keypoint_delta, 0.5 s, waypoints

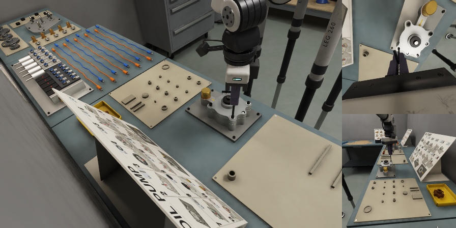R 116 404 434, 0 100 0, 24 0 97, 4. Base. Camera 527, -9 71 70, 99 13 0

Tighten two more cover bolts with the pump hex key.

R500505501499500504501500494 B499500500
